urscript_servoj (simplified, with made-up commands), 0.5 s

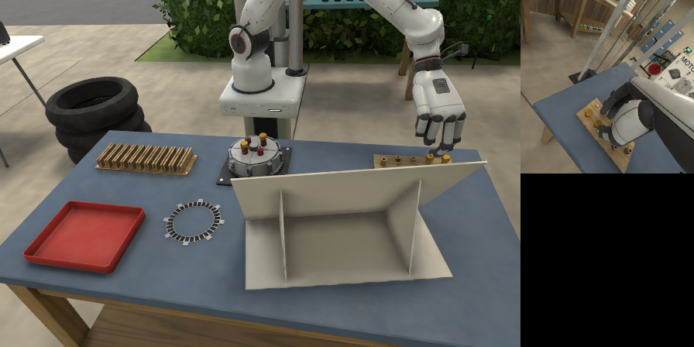R joints -61 32 87 -52 46 57, 464 589 68, 0 -1 -100, 94 33 -1, 25, tips 22 44 176, 34 90 178, 9 90 178, -14 57 94, -30 55 84. Torso joints 475. Base. Camera 1304 316 636, -75 -19 -64, -19 98 -7
servoj([-1.0720, 0.5534, 1.5234, -0.8999, 0.7975, 0.9871])
rq_move(209)
set_thumb([0.022, 0.044, 0.176])
set_index([0.034, 0.090, 0.178])
set_middle([0.009, 0.090, 0.178])
set_ring([-0.014, 0.057, 0.094])
set_little([-0.030, 0.055, 0.084])
set_torso([0.475])
set_base([0.000, 0.000, 0.0000])

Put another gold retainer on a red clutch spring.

servoj([-1.0711, 0.5767, 1.5398, -0.9216, 0.7613, 1.0374])
rq_move(208)
set_ring([-0.014, 0.057, 0.093])
set_little([-0.029, 0.055, 0.084])
set_base([0.000, 0.000, 0.0001])
